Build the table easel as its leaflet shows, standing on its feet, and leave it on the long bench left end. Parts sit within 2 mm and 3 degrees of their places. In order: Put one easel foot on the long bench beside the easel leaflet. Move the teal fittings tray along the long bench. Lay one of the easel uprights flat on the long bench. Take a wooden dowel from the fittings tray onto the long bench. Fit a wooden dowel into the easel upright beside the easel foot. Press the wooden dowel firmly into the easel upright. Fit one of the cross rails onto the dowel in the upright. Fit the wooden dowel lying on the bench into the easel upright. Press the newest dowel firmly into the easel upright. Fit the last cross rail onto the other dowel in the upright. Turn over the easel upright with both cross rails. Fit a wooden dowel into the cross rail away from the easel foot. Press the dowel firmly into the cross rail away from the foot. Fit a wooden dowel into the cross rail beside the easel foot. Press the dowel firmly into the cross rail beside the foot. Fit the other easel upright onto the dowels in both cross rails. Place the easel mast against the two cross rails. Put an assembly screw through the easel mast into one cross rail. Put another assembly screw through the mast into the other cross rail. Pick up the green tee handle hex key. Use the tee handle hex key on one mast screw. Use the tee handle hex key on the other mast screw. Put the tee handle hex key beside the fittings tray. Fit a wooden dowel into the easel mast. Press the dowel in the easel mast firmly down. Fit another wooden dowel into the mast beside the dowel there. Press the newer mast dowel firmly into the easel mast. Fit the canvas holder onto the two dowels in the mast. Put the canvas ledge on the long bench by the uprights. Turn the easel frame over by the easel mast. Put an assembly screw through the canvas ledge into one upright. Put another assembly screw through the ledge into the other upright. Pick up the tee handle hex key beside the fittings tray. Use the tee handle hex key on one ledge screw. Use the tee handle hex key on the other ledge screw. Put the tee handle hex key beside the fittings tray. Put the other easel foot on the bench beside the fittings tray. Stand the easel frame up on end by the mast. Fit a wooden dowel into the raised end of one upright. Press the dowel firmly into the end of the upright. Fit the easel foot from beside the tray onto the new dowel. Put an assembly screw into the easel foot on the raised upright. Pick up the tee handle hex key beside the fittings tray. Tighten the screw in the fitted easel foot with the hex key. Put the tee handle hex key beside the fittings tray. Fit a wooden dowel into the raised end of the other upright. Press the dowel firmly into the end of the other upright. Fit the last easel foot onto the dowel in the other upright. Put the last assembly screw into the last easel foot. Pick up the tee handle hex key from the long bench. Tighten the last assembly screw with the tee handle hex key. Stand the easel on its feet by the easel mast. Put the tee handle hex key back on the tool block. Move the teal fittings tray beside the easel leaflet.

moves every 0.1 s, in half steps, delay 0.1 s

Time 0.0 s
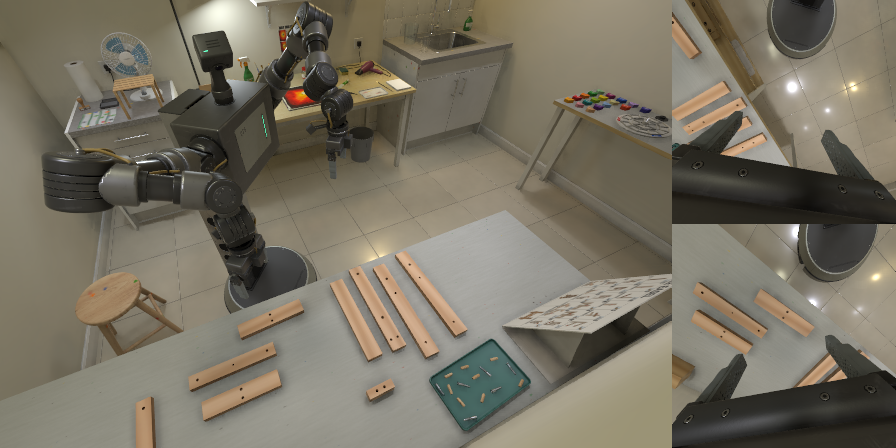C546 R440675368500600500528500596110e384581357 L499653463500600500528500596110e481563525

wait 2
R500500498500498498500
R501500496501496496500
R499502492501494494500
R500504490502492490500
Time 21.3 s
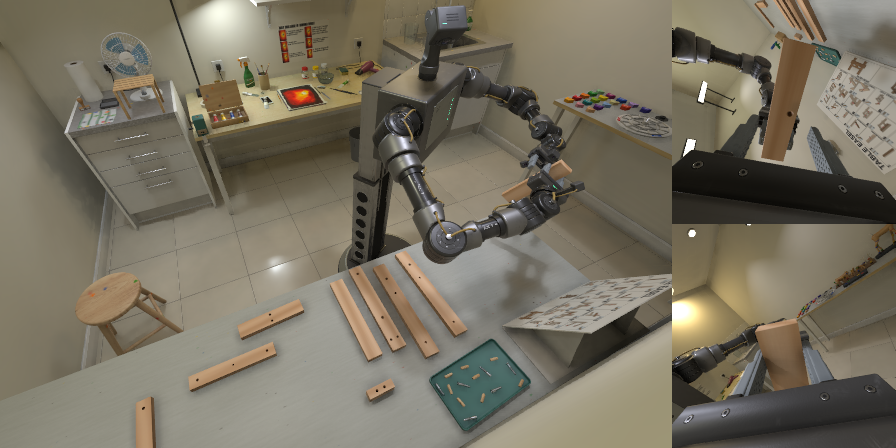C546 R670651443564500577567549444047e560658382 L672666458436500423567549444068e711656577

B500500416
B500500416
B500500418
B500500420
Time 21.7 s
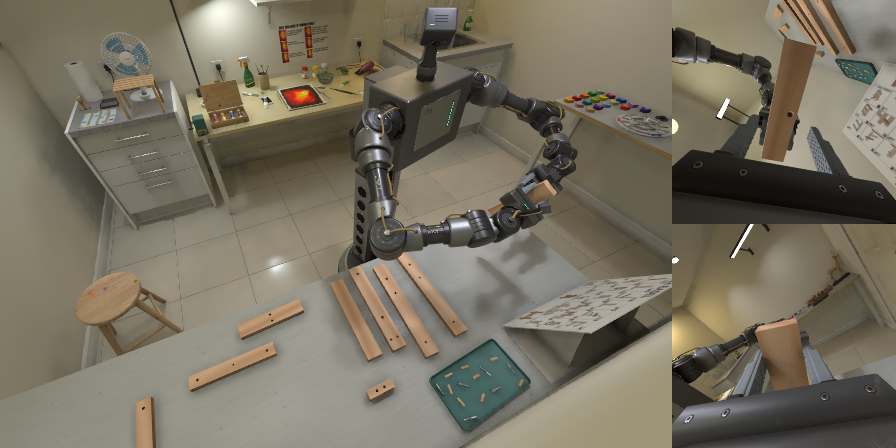C546 R645651420582500558550549429047e524658388 L650666434418500442551549429068e719656539

B500500422
B500500425
B500500430
B500500433
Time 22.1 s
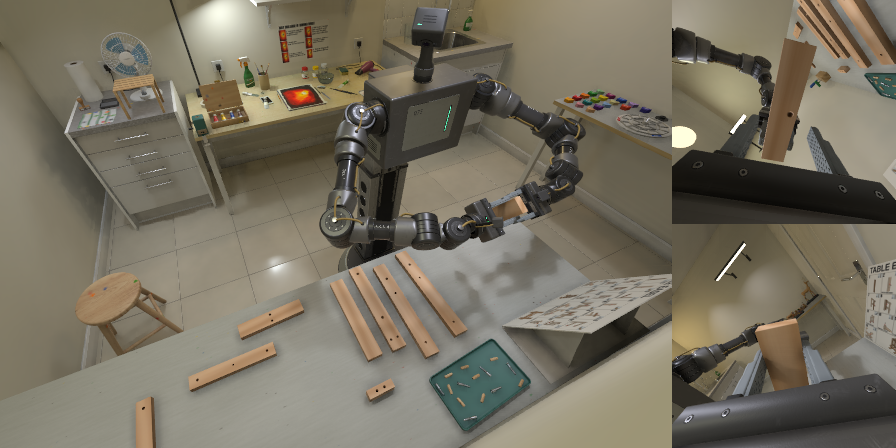C546 R621651406592500540535549420047e500658398 L629666419408500460535549420068e718656512

B500500437
L502500500 B500500441
B500500447
B500500452
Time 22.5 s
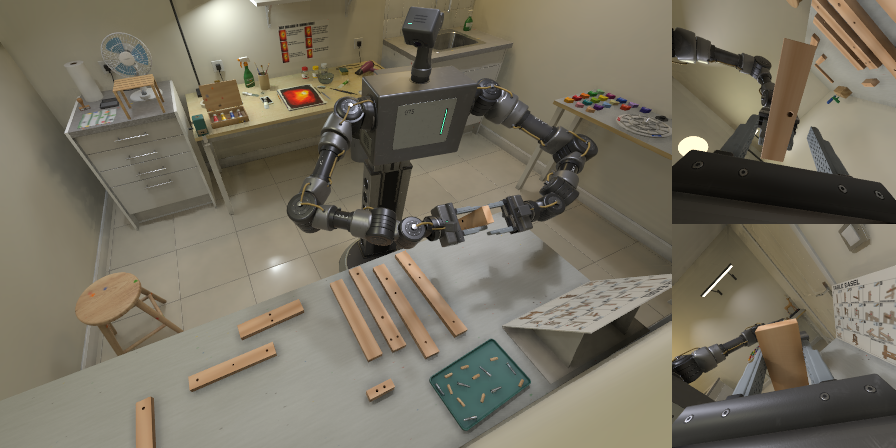C546 R594651398598500520518549415047e471658417 L605666408402500480518549415068e710656477

B500500457
L502498502 B500500463
B500500469
R504500501 B500500476
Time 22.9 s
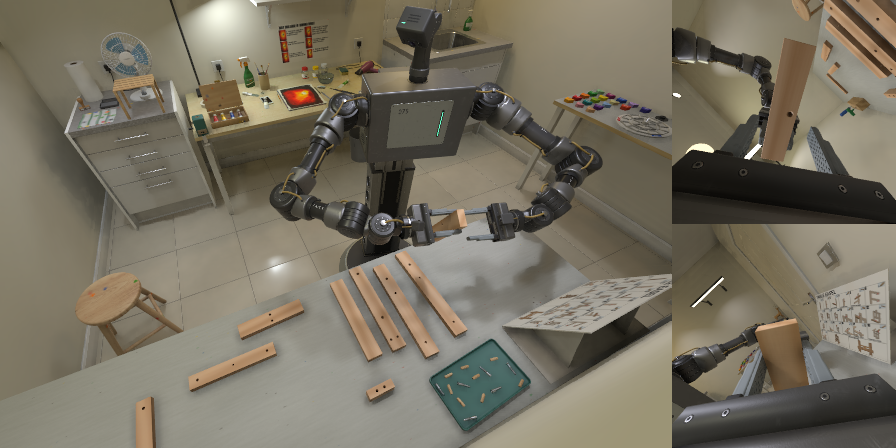C546 R579651395600500509507549413047e459658429 L591666405400500491508549413068e703656461

L502500500 B500500482
L504500501 B500500488
R502498500 B500500494
hold
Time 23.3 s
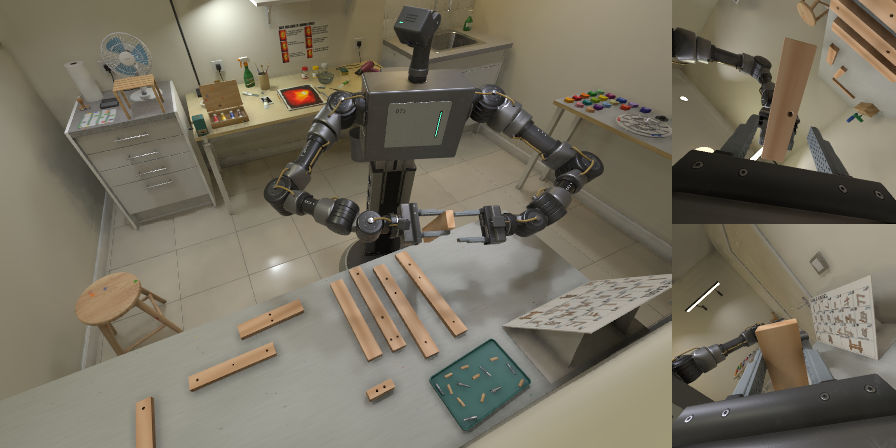C546 R574651395600500505504549413047e455658434 L587666404400500495504549413068e700656456

hold
hold
L492500501
L480500500
L464502500
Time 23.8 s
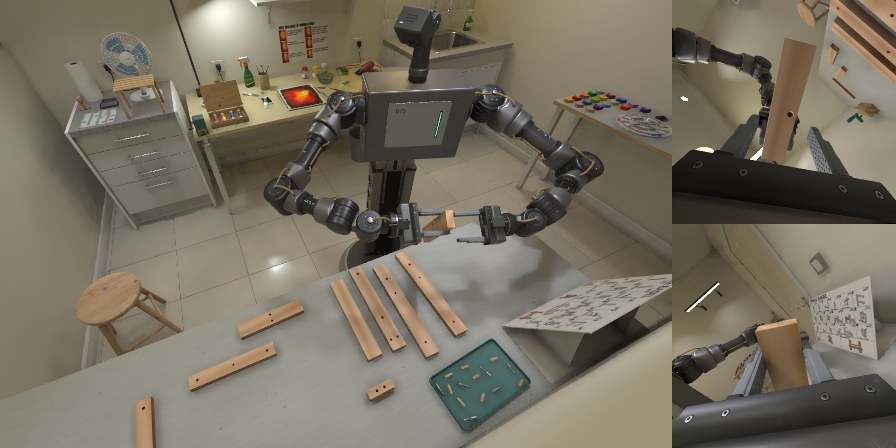C546 R574651395600500505504549413047e455658434 L586666404400500495504549413068e700656456

L451502499
L445502498
L445502500
L455502500500498500500
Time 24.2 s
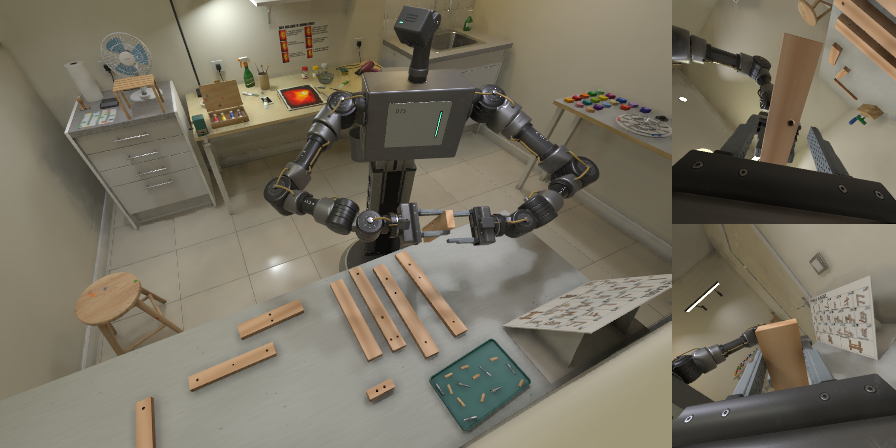C546 R574651395600500505504549413047e455658434 L578667404400500495504549413068e695658452

L469500501
hold
L496498501
hold
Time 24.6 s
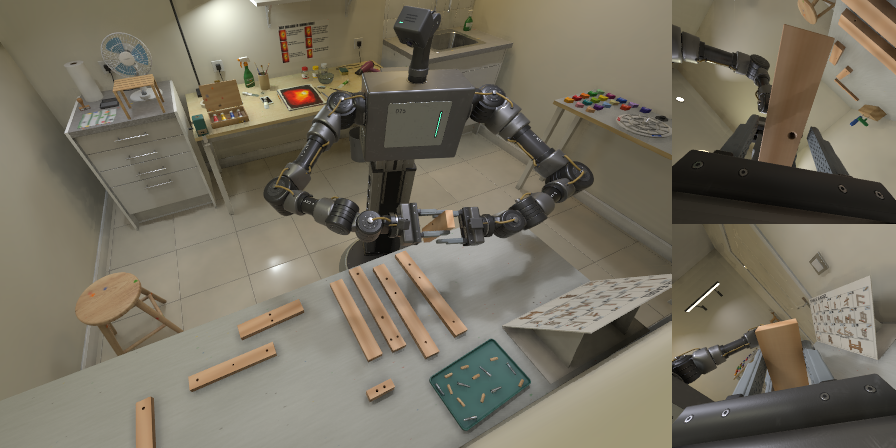C546 R574651395600500505504549413047e455658434 L571667404400500494505549413068e691660449

hold
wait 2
L500500500500500500460
L502500500500500500460
L500500500500500500460
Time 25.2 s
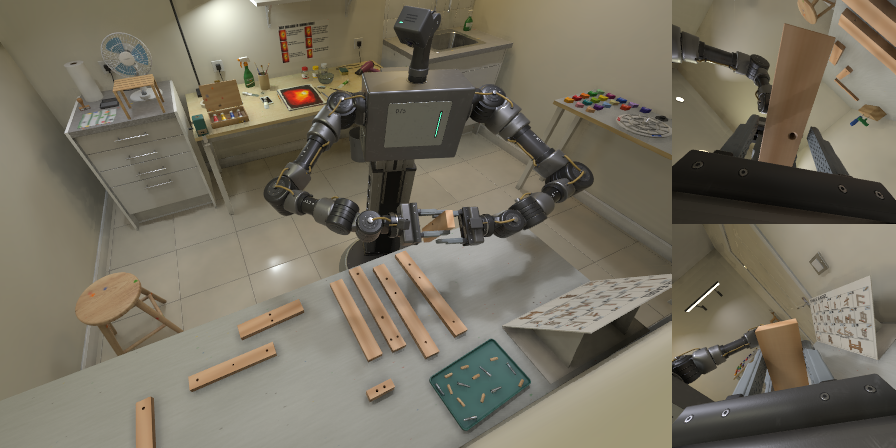C546 R574651395600500505504549413047e455658434 L571667404400500494505549413054e691660449

L500500500500500500460
L500500500502500500490
L500500500502500500490
L500500500500500500490
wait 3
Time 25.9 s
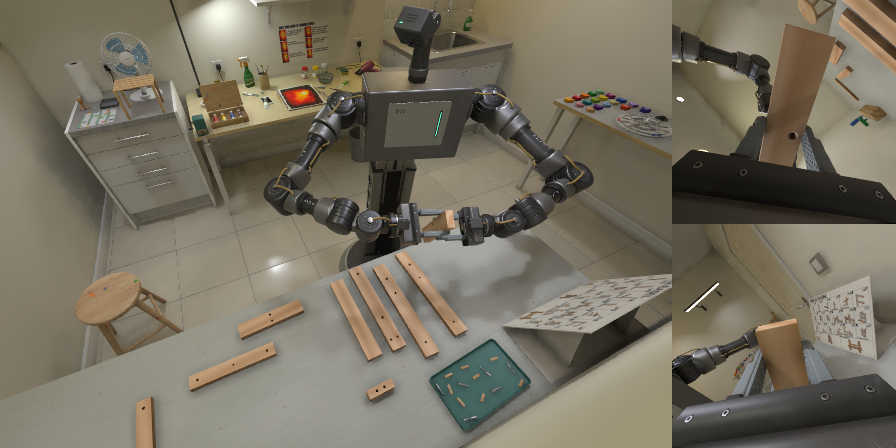C546 R574651395600501505504549413047e455658434 L571667404400500495505549413048e691660449

hold
R500500502500500500523
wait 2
R500500500
hold
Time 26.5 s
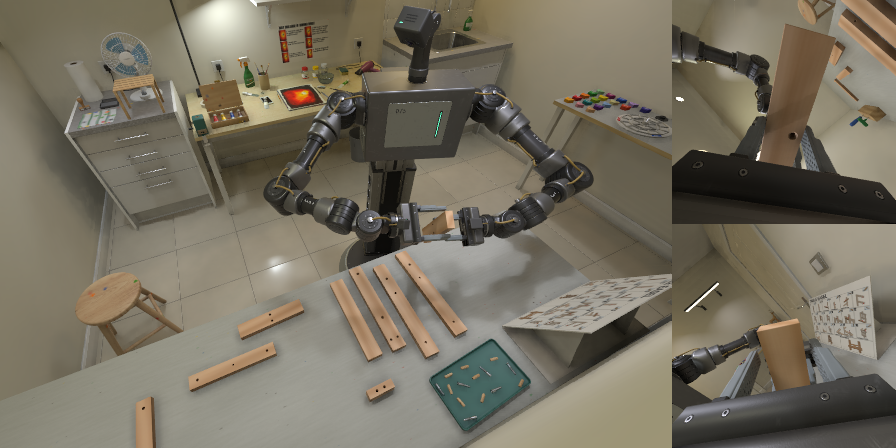C546 R574651395600501505504549413070e455658434 L571667404400500494505549413048e691660449

L500498502500500500500
R494500501
R482500501 L502498500
R462500499 L507506495499500494500
R441500498 L516518491500502486500
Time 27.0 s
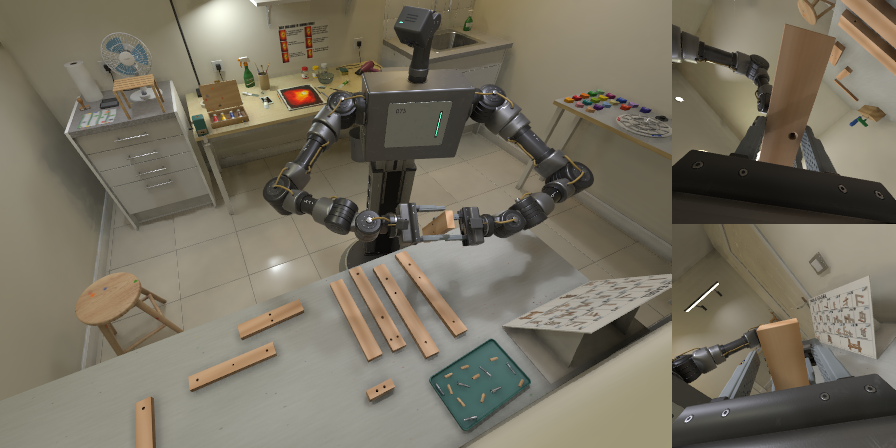C546 R573651395600501505504549413070e454658434 L571667404400500494505550413048e691660449

R436500497 L531538483499502473500
R443500498 L549558474499504459500e517438487
R464500498 L565572467499504451500e512426480
R486500500 L569574466499504447500
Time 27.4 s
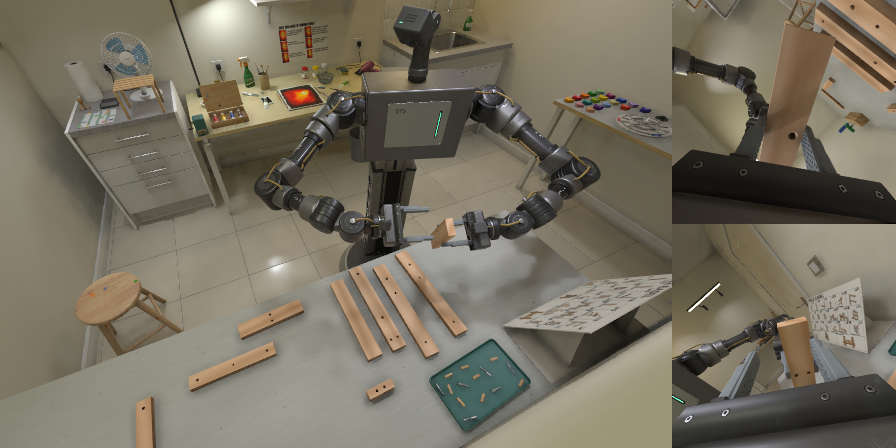C546 R560651394600501504504549413070e445656440 L578676400402522496514547413048e693649446

L569576468497504447500
L569574468497504447500
L571576468498504445500
L573574468500504445500
